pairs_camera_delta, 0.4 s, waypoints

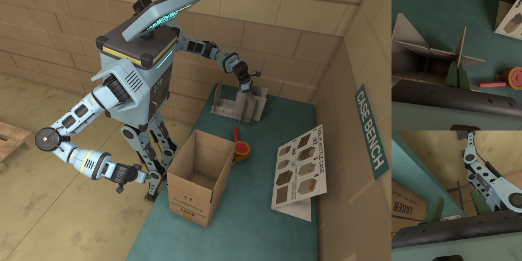R -260 217 1118, 21 20 96, -91 -32 26, 60. L 361 -214 1433, 47 72 51, -33 68 -66, 2. Base. Camera 1070, 4 -70 -72

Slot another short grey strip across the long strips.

R: position x=+0 y=+0 z=+0 | L: position x=-1 y=+7 z=+7 grip=-2 | base forward=+0 left=+0 turn_left=+0.0
